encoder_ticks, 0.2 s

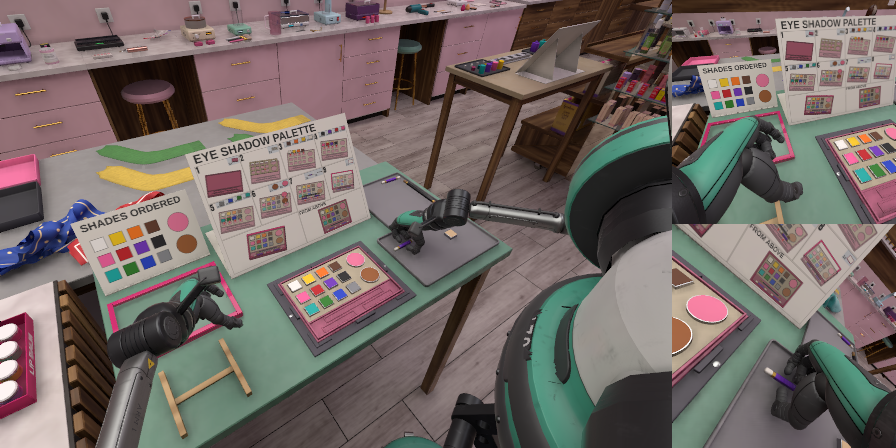R joints -31 46 11 118 20 -56 44, 358 -411 0, 0 0 -100, 93 -38 0, 10, tips 17 29 106, 18 65 108, 6 44 74, -10 40 66, -21 39 59. L joints 65 40 -81 84 -90 34 -156, 539 31 107, -20 -53 -82, -94 35 0, 45, tips 15 -6 124, 15 -87 126, 6 -44 74, -10 -40 66, -22 -39 59. Torso joints 382. Base. Camera 171 262 658, 39 -65 -66, -85 -53 3
1693,2575,2175,3389,2278,1411,2544,10,17,29,106,18,65,108,6,44,74,-10,40,66,-21,39,59,2787,2504,1128,3005,1027,2429,271,45,15,-6,124,15,-87,126,6,-44,74,-10,-40,66,-22,-39,59,382,0,0,2048

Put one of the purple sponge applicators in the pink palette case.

1695,2576,2173,3386,2279,1411,2544,5,17,34,106,18,60,108,6,44,75,-10,39,66,-21,39,59,2787,2503,1128,3004,1027,2430,271,45,15,-6,124,15,-88,126,6,-44,74,-10,-40,66,-21,-39,59,382,0,0,2048
